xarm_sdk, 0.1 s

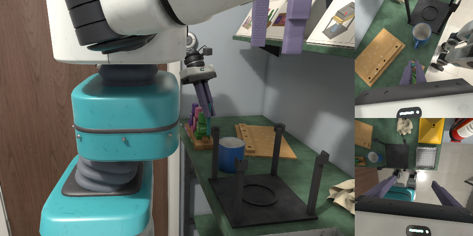R 277 -126 400, 0 0 -100, 0 -100 0, 128. L 269 350 132, 26 -34 -90, -79 -61 0, 11. Base. Camera 101 -575 427, 6 95 -32, 100 -6 1
right.set_servo_cartesian([277.3, -126.3, 400.4, -180.0, 0.1, 0.0])
right.set_gripper_position(850)
left.set_servo_cartesian([268.8, 350.4, 131.7, -179.9, -25.2, -52.6])
left.set_gripper_position(72)
base.move(0.0, 0.0, 0.0)

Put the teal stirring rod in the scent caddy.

right.set_servo_cartesian([277.4, -126.2, 400.4, -180.0, 0.0, 0.0])
left.set_servo_cartesian([259.0, 353.3, 129.7, -180.1, -25.1, -52.6])
left.set_gripper_position(0)
